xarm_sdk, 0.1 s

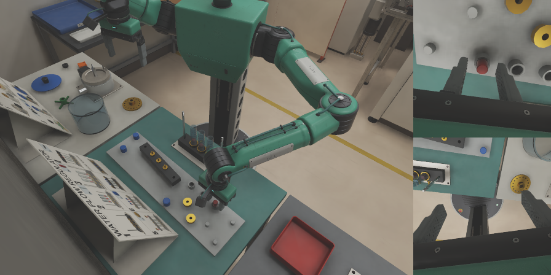R 481 -141 360, 0 0 -100, 0 -100 0, 110. L 661 256 41, 0 0 -100, -29 -96 0, 42. Camera 1052 388 826, -60 -26 -75, -42 91 2
right.set_servo_cartesian([481.0, -141.4, 359.8, 180.0, 0.1, 0.0])
right.set_gripper_position(850)
left.set_servo_cartesian([661.1, 255.7, 41.4, -179.9, -0.3, -16.9])
left.set_gripper_position(322)

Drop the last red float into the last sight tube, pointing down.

right.set_servo_cartesian([480.8, -141.5, 359.8, 179.9, 0.1, 0.0])
left.set_servo_cartesian([661.0, 255.7, 41.6, -179.9, -0.3, -16.9])
left.set_gripper_position(13)
